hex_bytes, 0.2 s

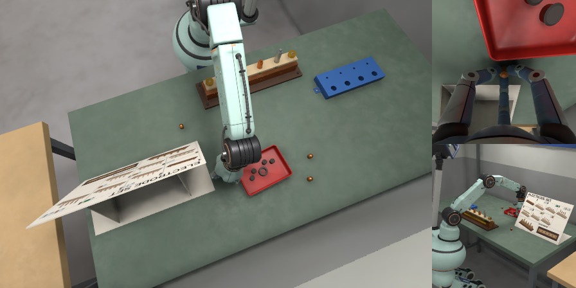R 12 742 129, -15 99 -5, -17 -7 -98, 11, tips 0 -13 146, 12 7 146, -11 7 146. Base. Camera 760, -2 95 30, 100 2 0

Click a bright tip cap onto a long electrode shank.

7F88047C8800800800FFF800800800800800800800800800800800800
